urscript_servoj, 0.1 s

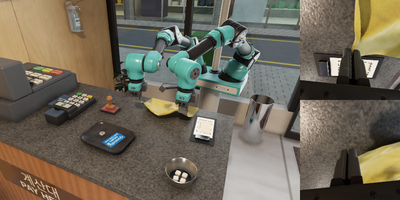R joints -13 68 39 -20 78 89, 836 -125 941, 0 0 -100, -95 -32 0, 1. L joints -15 62 54 -19 70 -60, 806 107 946, 1 -3 -100, -99 -14 0, 2. Camera 1500 394 1423, -72 -48 -50, -55 83 -1
servoj([-0.2267, 1.1926, 0.6865, -0.3470, 1.3592, 1.5599]) # right
rq_move(251) # right
servoj([-0.2536, 1.0775, 0.9378, -0.3344, 1.2219, -1.0452]) # left
rq_move(249) # left

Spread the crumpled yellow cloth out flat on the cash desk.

servoj([-0.2231, 1.1933, 0.6819, -0.3469, 1.3613, 1.7209]) # right
rq_move(254) # right
servoj([-0.2583, 1.0863, 0.9295, -0.3572, 1.2396, -1.0331]) # left
rq_move(255) # left
